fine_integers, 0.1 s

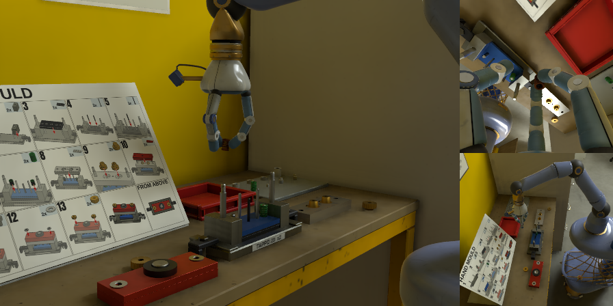R 545 168 161, 1 1 -100, 36 -93 -1, 31, tips 0 -43 146, 12 4 145, -13 8 146. Base. Camera -137 834 295, 70 -70 -16, -71 -71 1
54455,16841,16132,-30805,-5775,-125,3132,0,-4315,14632,1200,391,14504,-1318,759,14633,0,0,0

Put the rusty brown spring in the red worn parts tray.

59148,12893,15606,-30823,-6058,-201,1664,0,-4286,14680,573,328,14234,-626,665,14350,1,5,0
